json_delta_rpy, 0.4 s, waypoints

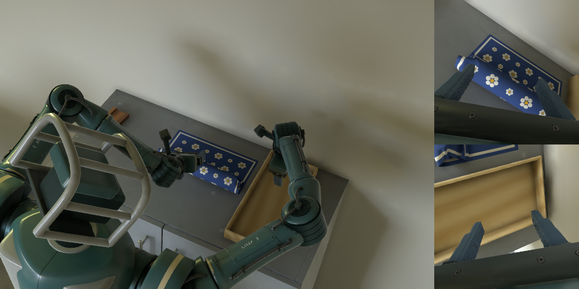R 618 -271 113, 32 1 -95, 95 -1 32, 76. L 554 6 87, 83 15 -54, 30 -94 18, 96. Base. Camera -602 -533 1483, 64 25 -73, 43 -90 7

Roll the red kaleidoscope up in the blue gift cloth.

{"right": {"position": {"x": 0.0, "y": -0.1, "z": -0.1}}, "left": {"position": {"x": -12.8, "y": -27.8, "z": -1.7}, "rotation": {"roll": 10.1, "pitch": -8.6, "yaw": -11.8}, "grip": 0.98}, "base": {"forward": -0.1, "left": 0.2, "turn_left": 0.0}}
